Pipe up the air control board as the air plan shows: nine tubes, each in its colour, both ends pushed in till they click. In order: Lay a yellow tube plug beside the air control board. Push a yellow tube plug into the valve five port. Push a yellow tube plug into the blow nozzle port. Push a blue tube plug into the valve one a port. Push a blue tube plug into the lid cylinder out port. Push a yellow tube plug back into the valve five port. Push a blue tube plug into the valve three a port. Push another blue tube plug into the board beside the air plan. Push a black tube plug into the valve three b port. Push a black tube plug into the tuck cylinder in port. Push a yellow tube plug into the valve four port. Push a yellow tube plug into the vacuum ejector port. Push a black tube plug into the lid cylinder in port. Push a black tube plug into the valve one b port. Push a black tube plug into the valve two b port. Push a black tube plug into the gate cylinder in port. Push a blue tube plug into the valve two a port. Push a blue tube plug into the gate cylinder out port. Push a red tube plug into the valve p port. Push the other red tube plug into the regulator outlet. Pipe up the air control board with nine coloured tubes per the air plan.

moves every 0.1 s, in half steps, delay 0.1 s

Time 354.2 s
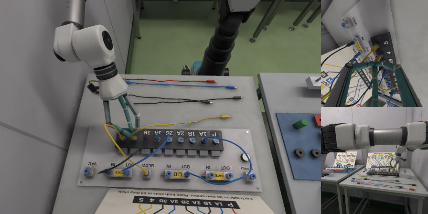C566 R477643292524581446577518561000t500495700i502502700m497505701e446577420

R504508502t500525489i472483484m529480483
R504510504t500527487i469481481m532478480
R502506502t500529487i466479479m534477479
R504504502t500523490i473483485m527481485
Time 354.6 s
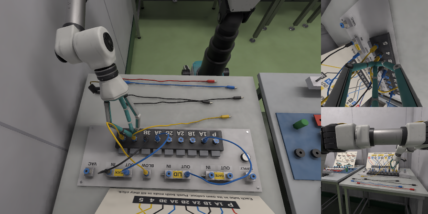C566 R477645292524581446577518561000t500496699i502502700m498504700e446577420

R502506502t500517493i479487489m520485489
R502508502t500512496i486491493m514489493
R502508502t500509497i490493495m510491495
R502508502t500510497i488492495m512490495
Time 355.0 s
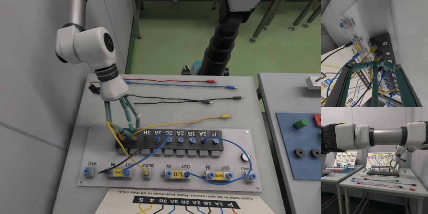C566 R477645292524581446577518561000t500496699i502503700m498504700e446577420

R502510502t500512496i487491494m513489494
R502512502t500513495i485491493m515489492
R502514502t500514495i484490493m517488492
R502514502t500515494i483489492m518487491
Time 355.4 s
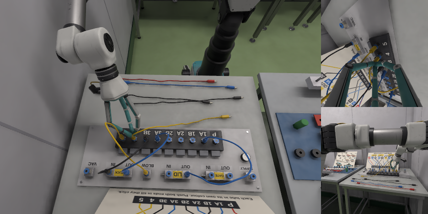C566 R477646292524580446577518561000t500495700i501502699m497504701e446577420

R502516502t500517494i482489492m520486490
R502498500500500500500t500518493i481488491m521486489
R502498500502500500500t500519492i480487490m523485488
Rt500520492i479487489m524485487
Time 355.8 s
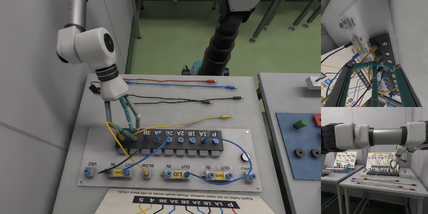C566 R477646293524580445577518561000t500495700i501502699m497504701e446577420

Rt500521491i477486487m525483486
Rt500522491i476485487m526483486
Rt500523490i475484485m527482484
Rt500524490i473483485m529481484
R504498498504500500500t500525489i472483484m530480483
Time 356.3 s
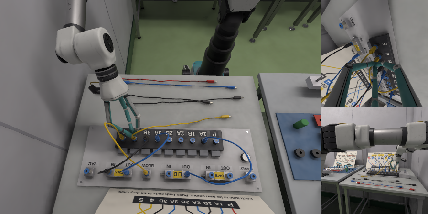C566 R477646293524581446577517561000t500495700i501502699m497504700e446577420

R504494496512500501500t500526489i471482483m531480482
R505492494518498502500t500527488i470481482m532479481
R505488494522500501500t500528487i469480481m533478479
R505486494522500501500t500529486i467480479m534477478
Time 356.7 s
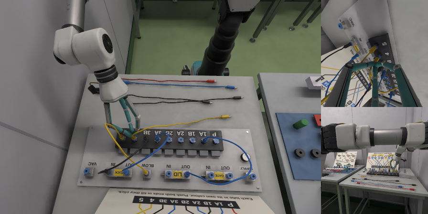C566 R477645292524583450577515562000t500495699i501502699m498505700e447577417

R507484493522500501500i467479479m535477478
R507484495518500502500
Rt500528487m533477479
R504492500m534477478
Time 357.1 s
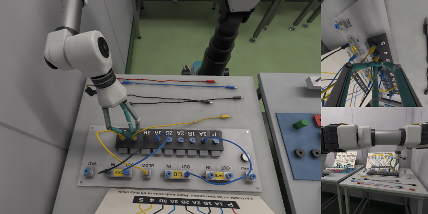C566 R477644292524589461577507563000t500496699i502502699m499504700e448576409

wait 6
R504496502
hold
hold
hold
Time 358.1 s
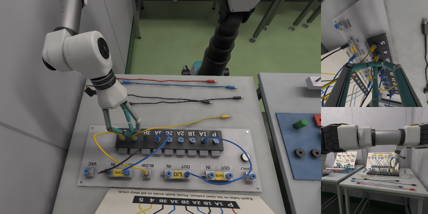C566 R478644292523590463577506563000t500496699i502502699m499504700e448576408

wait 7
Rt500524489i471482483m529480482
R502496500t500510495i487492492m513489491
Rt500495499i505502498m495500498
Rt500491501i510505500m490503500
Rt500491501
Rt500495501m492503502
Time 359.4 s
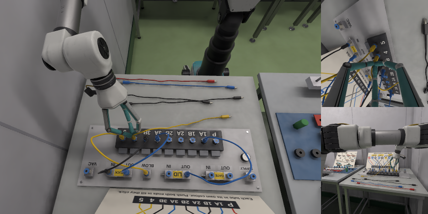C566 R477644292523590463577506563003t500491699i506504698m495505698e449576408

hold
Rm499500500
R502498502
R502498500
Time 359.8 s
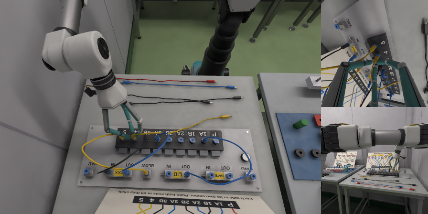C566 R477644291523590463577506563015t500486700i512507699m488507700e449576408

R502500498
R502500496
R502500496
R502500496
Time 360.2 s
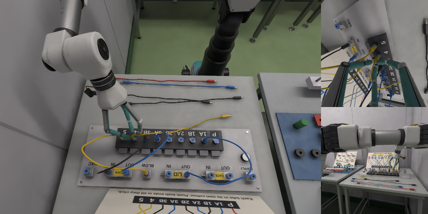C566 R477644291523590463577506563015t500486700i512507699m488507700e449576407

R502500498
hold
hold
hold
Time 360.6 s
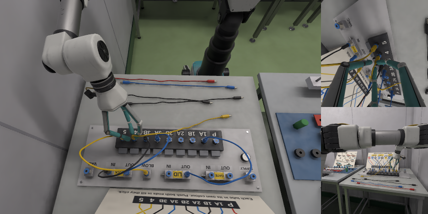C566 R477644290523590463577506563015t500486700i512507699m488507700e449576407

hold
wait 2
Rt500501500m501499500
Rt500505500i496498500m505497500
Rt500505500
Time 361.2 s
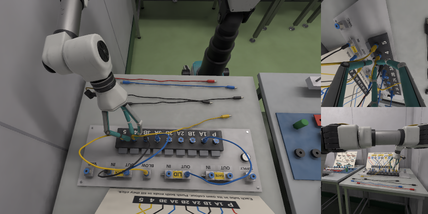C566 R477644290523590463577506563012t500488700i512507699m490506700e449576407

Rt500505500i500500501m505497500
Rt500505500i501500500m505497500
Rt500505500m505497500
Rt500506500m506496499
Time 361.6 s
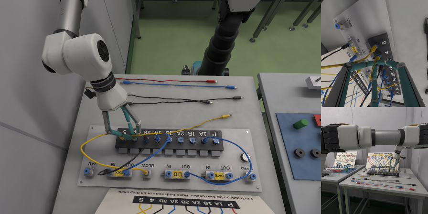C566 R477644290523590463577506563006t500493700i512506700m494504701e449576407

Rt500506500m507495499
Rt500503499i498500499m504497498
Rt500511496i488494496m514491494
R502500504t500518492i479488491m523485488
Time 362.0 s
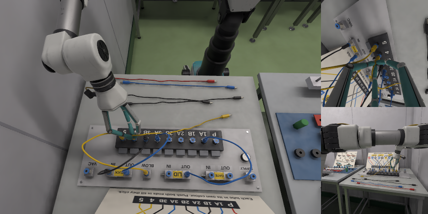C566 R477644290523590463577506563002t500495701i508505698m494505701e449576407

Rt500517493i484491494m522486490
Rt500512495i492495497m515489493
R502500504t500510496i495497498m513491494
hold
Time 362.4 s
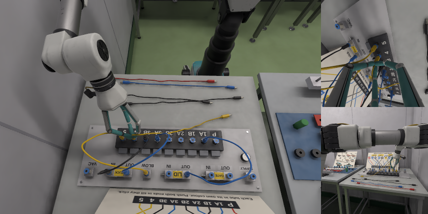C566 R477644290523590463577506563000t500495700i506504698m494505701e449576407

hold
hold
hold
hold
